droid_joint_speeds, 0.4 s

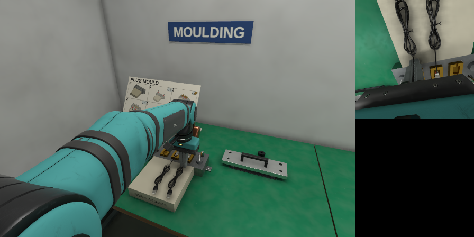R joints 12 -18 127 0 70 8, 447 -79 858, 0 0 -100, 33 94 0, 2. Base. Camera -141 -118 1382, 87 8 -48, 8 -100 -3

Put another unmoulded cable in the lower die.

[0.00, 0.00, 0.01, 0.00, -0.01, 0.00, 1.00, 0.000, 0.000, 0.000]
